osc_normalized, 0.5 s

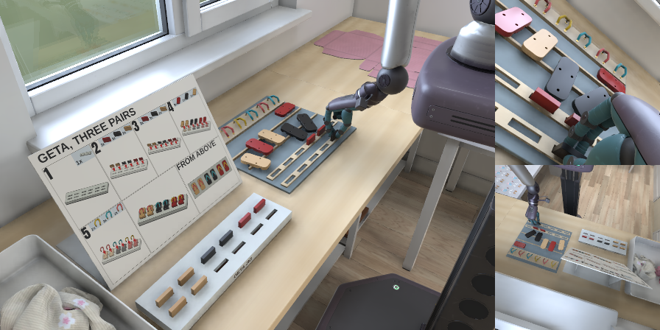R 373 -164 32, 5 0 -100, 99 -10 5, 4, tips 15 36 124, 24 55 126, 6 55 125, -10 40 58, -21 40 53. Base. Camera 58 839 703, 41 -67 -61, -85 -52 0

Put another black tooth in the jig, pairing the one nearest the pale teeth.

[0.002, 0.272, 0.335, 0.020, -0.055, -0.001, 1.00, 0.000, 0.000, 0.000, 0.000, 0.000, 0.000, 0.000, 0.000, 0.000, -0.005, 0.015, -0.012, -0.002, 0.005, -0.011, 0.000, 0.000, 0.000]
